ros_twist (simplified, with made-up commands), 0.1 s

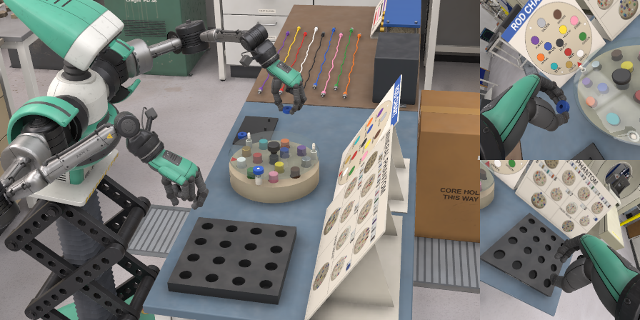R 433 -342 181, 0 -1 -100, 100 1 0, 31, tips 15 24 124, 23 70 125, 6 70 125, -10 40 66, -22 39 59. L 584 194 149, -1 1 -100, -98 22 1, 21, tips 15 -28 124, 23 -63 125, 6 -64 125, -10 -43 56, -22 -42 51. Base. Camera 849 -1539 1039, -20 83 -52, 98 20 -5

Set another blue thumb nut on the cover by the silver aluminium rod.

right_twist: {linear: {x: 0.000, y: 0.000, z: 0.000}, angular: {x: 0.00, y: 0.00, z: 0.00}}
right_gripper: {position: 0.030}
right_thumb: {thumb_x: 0.000, thumb_y: 0.000, thumb_z: 0.000}
right_index: {index_x: 0.000, index_y: 0.000, index_z: 0.000}
right_middle: {middle_x: 0.000, middle_y: 0.000, middle_z: 0.000}
right_ring: {ring_x: 0.000, ring_y: 0.000, ring_z: 0.000}
right_little: {little_x: 0.000, little_y: 0.000, little_z: 0.000}
left_twist: {linear: {x: 0.145, y: -0.179, z: -0.004}, angular: {x: -0.07, y: 0.01, z: -0.20}}
left_gripper: {position: 0.006}
left_thumb: {thumb_x: 0.000, thumb_y: 0.000, thumb_z: 0.000}
left_index: {index_x: 0.000, index_y: 0.000, index_z: 0.000}
left_middle: {middle_x: 0.000, middle_y: -0.010, middle_z: 0.001}
left_ring: {ring_x: 0.000, ring_y: 0.000, ring_z: 0.000}
left_little: {little_x: 0.000, little_y: 0.000, little_z: 0.000}
cmd_vel: {linear: {x: 0.000, y: 0.000}, angular: {z: 0.00}}
